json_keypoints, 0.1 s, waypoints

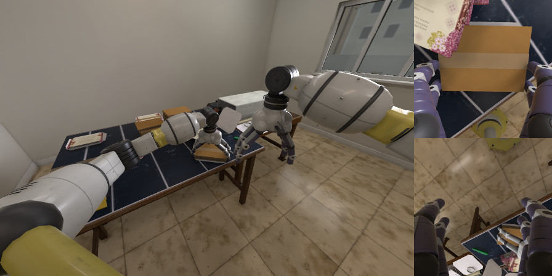R 742 0 250, 0 0 -100, -35 94 0, 202, tips 29 -117 235, 29 116 235, -29 116 235, -29 -116 235. L 933 330 30, 24 5 -97, 22 -98 0, 202, tips 29 128 227, 29 -127 228, -29 -129 227, -29 130 226. Camera 154 35 668, 79 33 -52, 39 -92 0
{"right": {"points": [741.9, 0.0, 370.4, 781.2, -103.7, 250.4, 702.6, 103.6, 250.4], "thumb": [29.5, -116.6, 234.6], "index": [29.5, 116.4, 234.7], "middle": [-29.5, 116.4, 234.7], "ring": [-29.5, -116.4, 234.7]}, "left": {"points": [904.4, 324.0, 146.7, 957.5, 222.1, 30.6, 908.5, 438.3, 30.0], "thumb": [29.3, 128.4, 226.6], "index": [29.5, -126.9, 228.3], "middle": [-29.5, -129.1, 226.9], "ring": [-29.5, 130.5, 226.2]}}

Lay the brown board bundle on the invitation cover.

{"right": {"points": [741.8, -0.2, 370.5, 780.9, -103.9, 250.5, 702.5, 103.4, 250.5]}, "left": {"points": [903.3, 323.5, 151.4, 957.6, 222.1, 35.3, 908.6, 438.3, 35.3], "thumb": [29.3, 142.4, 216.5], "index": [29.5, -140.9, 217.3], "middle": [-29.5, -141.0, 216.9], "ring": [-29.5, 141.5, 216.2]}}
